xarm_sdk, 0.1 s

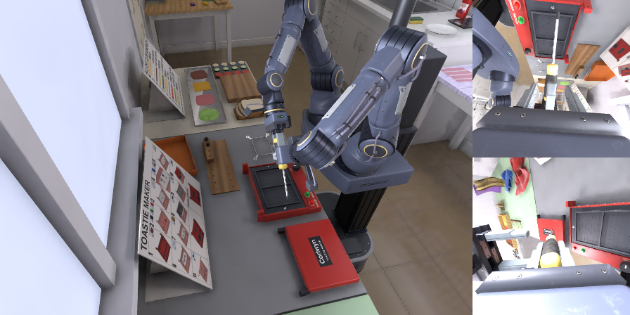R 392 196 1061, 0 71 -70, 0 -70 -71, 29. L 391 238 1093, 0 -71 -71, 100 0 0, 56. Base. Camera 662 840 1691, -14 -71 -69, -98 20 -1
right.set_servo_cartesian([392.4, 195.9, 1060.9, -134.8, 0.1, -0.3])
right.set_gripper_position(225)
left.set_servo_cartesian([390.7, 238.2, 1092.6, 179.9, 44.9, 90.0])
left.set_gripper_position(433)
base.move(0.0, 0.0, 0.0)

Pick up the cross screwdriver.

right.set_servo_cartesian([392.5, 195.8, 1061.1, -134.7, 0.1, -0.3])
right.set_gripper_position(3)
left.set_servo_cartesian([390.1, 242.3, 1096.8, 179.9, 44.9, 89.9])
base.move(-0.1, -0.1, 0.0)
